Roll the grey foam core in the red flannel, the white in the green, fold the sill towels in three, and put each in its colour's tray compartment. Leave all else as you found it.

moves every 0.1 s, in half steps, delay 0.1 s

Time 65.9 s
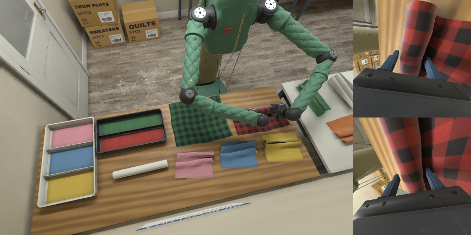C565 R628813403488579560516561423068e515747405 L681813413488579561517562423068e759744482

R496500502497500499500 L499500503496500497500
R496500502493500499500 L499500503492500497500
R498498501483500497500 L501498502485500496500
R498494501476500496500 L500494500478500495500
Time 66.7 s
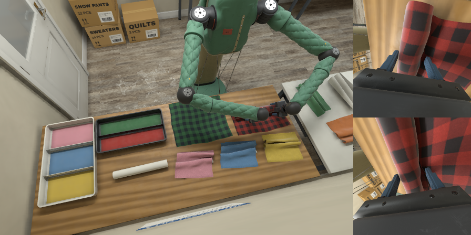C565 R628813403492592538519539410068e508740404 L681813413493592539519540410069e765741490

R498500501464500493500 L498500501464500493500
R498502501464502493500 L497498499462500494500
R498500501464502493500 L498498501462500494500
R496500502464500493500 L498498501464500493500e514496526
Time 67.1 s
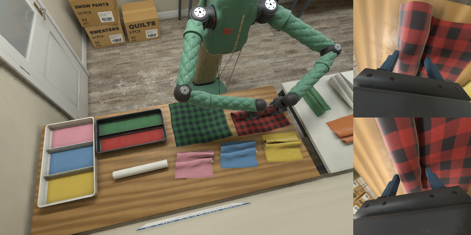C565 R628813402497599517520517403068e505737404 L681813413497598517521517404069e768740495

R498498501461500492500 L498498501463500491500e514496525
R498498501461500492500 L498496501463500491500
R498500501461500492500 L498498501463500491500
R498498501464500493500 L498498501462500494500
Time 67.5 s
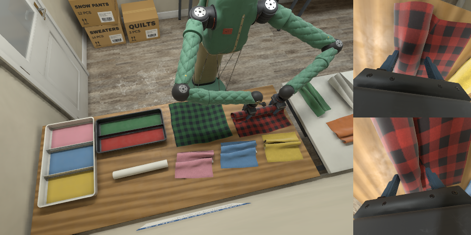C565 R628814402503599486520486403068e502735404 L681813413504599488521487403069e773740504

R496500502464500493500 L498498501464500493500
R498500501464500493500 L498498501464500493500
R499500503465500492500e506506499 L496498502464502493500
R499498503468500493500 L498502501466502494500e505514520
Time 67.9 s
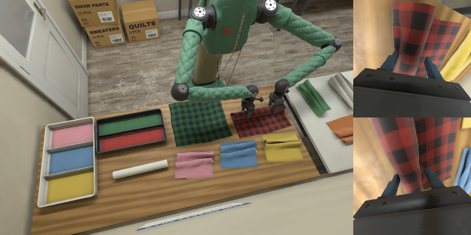C565 R628814402507593464519463409068e502735404 L681813413508593465520464409069e775741509

R498498501473500495500 L498500501473500495500e502514514
R498500501480500496500 L498500501480500496500e499522512
R497498499488500497500 L498498501488500497500e496522511
hold
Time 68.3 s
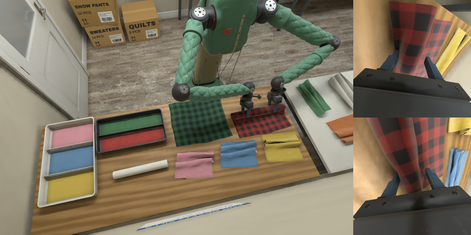C565 R628815402511584446517445418068e503737404 L681813413511584447517446418069e776745514

hold
hold
hold
R499498503498500501496 L499498503500500500496
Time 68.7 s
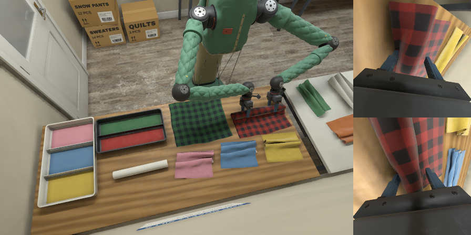C565 R628815402512583445516444419068e503736404 L681813413512583446517445419068e776746515

hold
hold
R498498501500500500496
L496498502499500498496
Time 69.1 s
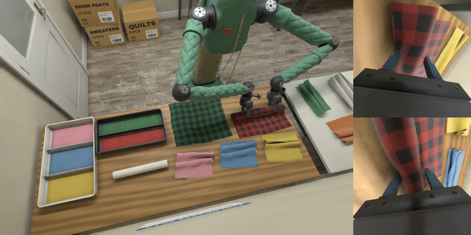C565 R628815402511583445517444419064e503736404 L681814413512583446517445418064e776746515

R498498501500500500496
L498496501500500500496
R496496502500500500496 L498496501
L498496501500500500496
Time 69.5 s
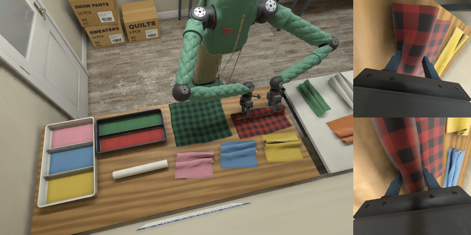C565 R628815402511583445517444419053e503736404 L681814413512583446517445419056e776746515

R499496503499500498496
R499498503 L498496501500500500496
R498498501500500500496
hold
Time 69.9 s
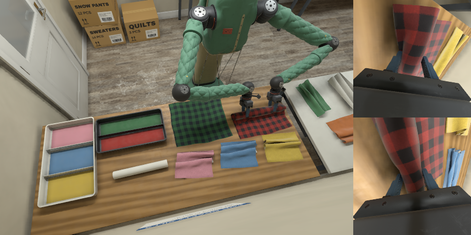C565 R628815402512583445516444419052e503737404 L681814413512583446517445418052e776746515

hold
hold
R498498501504500500500 L498498501504500500500
R498498501510500502500 L498498501510500502500
R499496498517500503500 L499496498517500503500
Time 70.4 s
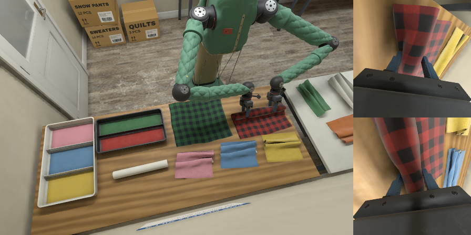C565 R628815402511583446517445418052e503736404 L681814413512584447517445418052e776746514

R500496496524500504500 L498496496522500505500
R499498494529500506500 L498498496529500506500
R498498496534500506500 L498498496534498506506
R498498496534500506500 L498498496534498506500e486488456
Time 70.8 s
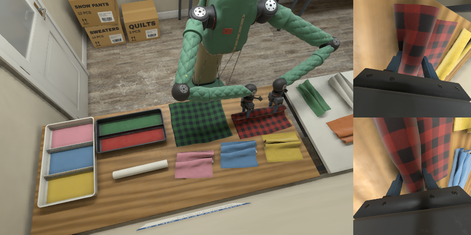C565 R628815401508592462519461410051e502734404 L681814412508592463519462410052e774743509

R498498496534500506500 L498498496534500506500
R498498496534500506500e512498497 L500498496534500506500
R500498496536500505500 L500498496534500506500
R499498494534500506500 L500498496534500506500
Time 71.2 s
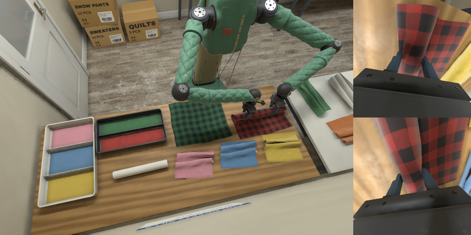C565 R628815400504598482520481404051e503734404 L681814410504598483520482404052e772741503

R499498494534500506500 L501498497534498506500
R500498496534500506500 L501498497534500506500
R499498498534500506500 L501498497534500506500
R499498498535500508500 L500498496534500506500
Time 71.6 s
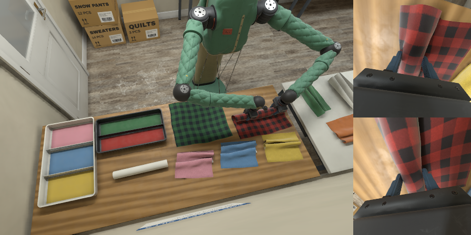C565 R629814399500600506521506402052e505735404 L682813409499600507521507402052e769742497

R499498498535500508500 L500498496534500506500
R499498498534500506500 L500498496534500506500e469506453
R499500498534500506500 L500498496531500505500
R499500498534500506500 L500500496534500506506
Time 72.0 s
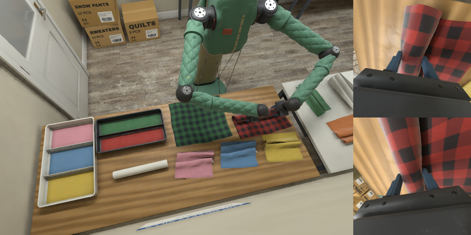C565 R629814398494594532519533408052e511739403 L682813408494594533520534408052e763742487

R499500498532500507500 L500500496534500506500
R499500498530500508506 L501500497531500505500
R499498498528498507500 L499500498526500503500
R497498499521500503500 L498498501521498501500e473504466
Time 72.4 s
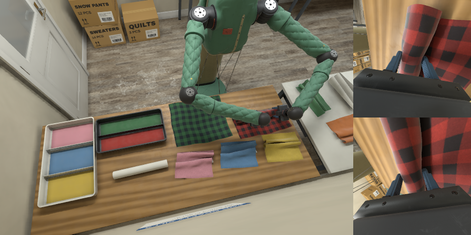C565 R629814397490586551517552416053e515742403 L683813406490585552517553417053e759744482

R496498500514500502500 L498498501514498502500e479496470
R496498502 Le485496478
L499500503502500499500
hold
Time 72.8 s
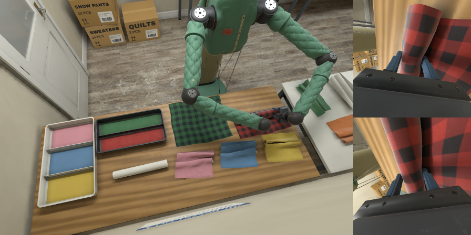C565 R629814396489579560516561423053e518745404 L683813406487578561517562424053e757744478

hold
hold
R496498502500500500517 L499500503499500498518
hold
hold
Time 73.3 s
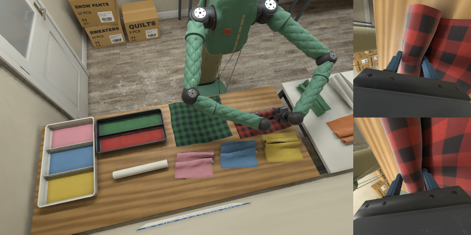C565 R629814396488579560516561423058e518745404 L683813406488578561516562423053e757743478

hold
R499500498 L499500498
R500494496498500501500 L500494496497500499500
R499488494493500499500 L499488494492500497500
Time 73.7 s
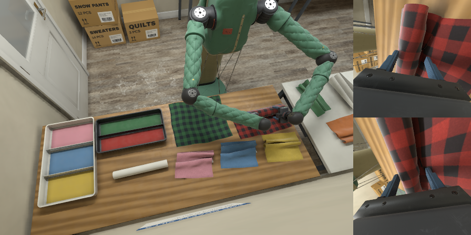C565 R629813396488579560516561423069e518744404 L683813406488578561517562423070e756743478

R498480492485500496500 L499480494485500496500
R498476496475500494500 L498474496476500496500
R498478501468500493500 L498476501468500493500
R498482505464500493500 L495482504464500493500
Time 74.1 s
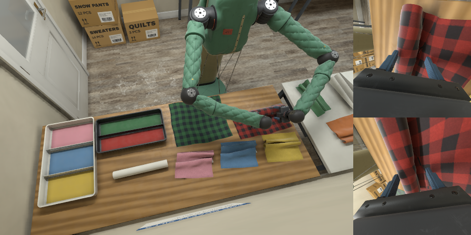C565 R629811394490585552517553417070e516741403 L683810404490584553518554418071e759741480

R497486504464500493500 L495486504464500493500
R499488503464500493500 L496488502461500492500
R496492502463500491500e482474500 L497492504461500492500
R496496506464500493500 L498494505464500493500
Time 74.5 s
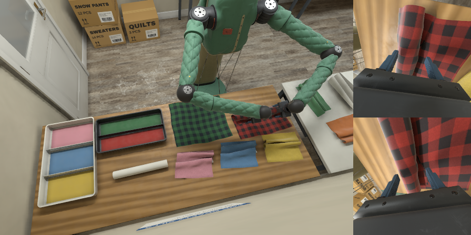C565 R629808395494596529519529406070e510735403 L683807405495595529520530407071e764738487

R496496506466500494500 L496496506468500493500
R498498505471500494500 L496498506473500495500
R497498504480500494500 L497498504479500497500
R497500504488500497500 L499498503486500498500
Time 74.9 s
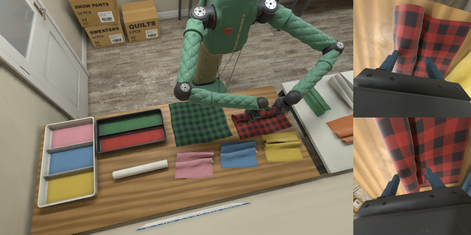C565 R629808395500600503520503402070e505730403 L682807406500600505521505402071e769736495

hold
R499498503 L496498502
hold
hold
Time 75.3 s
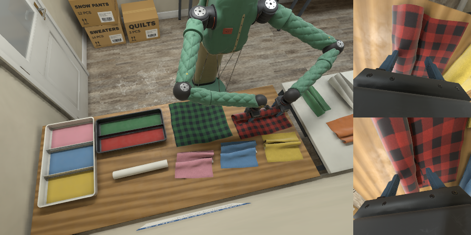C565 R629808396500600500520500402070e505730403 L682807406501600500521500402071e770737496

R496498506495500498505 L498498505495500498505
R495502509489500496500 L497502508489500496500
R493506514480500496500 L495506513482500495500
R494510516474500497500 L493510519475500494497e509506520
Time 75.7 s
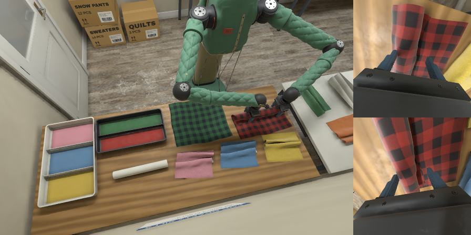C565 R629809396501600496520496402075e504730403 L682808406502600497521497402076e770737497

R495514518469500495500 L494512520468500493500e514508529
R496514515466500494500 L496514515466500494500e513512532
R496512511464500493500 L498514510464500493500e510518531
R498510505465500492503 L500512504464500493500e508518527
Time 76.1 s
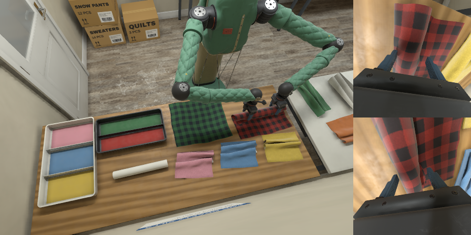C565 R628812399505597476520475405075e503730403 L681810410506597477520476405076e773738504

R498510501468500493500 L499508503466502494500
R498506496470500492500 L498504501471502494500
R499502498478500495496e509508500 L497504499478500495500
R498502501485500496496e511504499 L496502500485500496500
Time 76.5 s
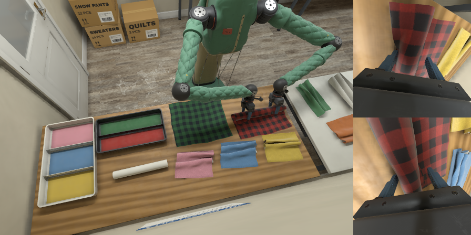C565 R628814399510587452518451414078e503733404 L682813410510588453518452414073e775742511

R500498500490500498500e508502498
L498498501497500499500
hold
hold
